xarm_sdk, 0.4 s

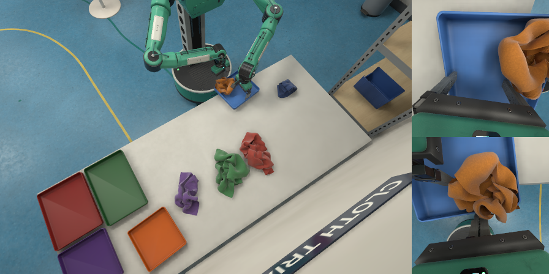R 524 -140 801, 23 2 -97, 13 -99 1, 2. L 664 -85 797, 1 0 -100, -100 1 -1, 108. Base. Camera 1210 -665 2015, -31 17 -94, 52 85 -1
right.set_servo_cartesian([523.5, -140.5, 800.6, 179.4, -13.5, 7.6])
right.set_gripper_position(13)
left.set_servo_cartesian([664.3, -85.3, 797.1, -179.3, -0.2, -90.8])
left.set_gripper_position(833)
base.move(0.0, 0.0, 0.0)

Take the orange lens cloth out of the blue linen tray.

right.set_servo_cartesian([521.3, -133.5, 808.3, 179.8, -13.8, 7.8])
right.set_gripper_position(0)
left.set_servo_cartesian([669.4, -82.6, 781.4, -175.9, -0.1, -89.6])
left.set_gripper_position(834)
base.move(-0.1, -0.1, 0.0)
